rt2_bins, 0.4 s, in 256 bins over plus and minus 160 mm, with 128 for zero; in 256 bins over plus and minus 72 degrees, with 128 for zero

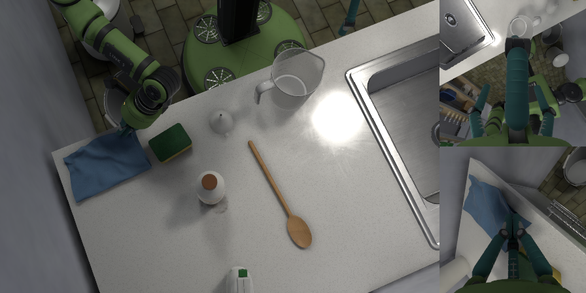R 356 -538 944, 1 -57 -82, -88 38 -28, 3. L 409 -61 1323, 0 0 -100, 0 -100 0, 102. Camera 711 -426 2055, -20 8 -98, 39 92 0

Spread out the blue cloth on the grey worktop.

0 129 129 129 128 128 127 255 128 128 128 128 128 128 0
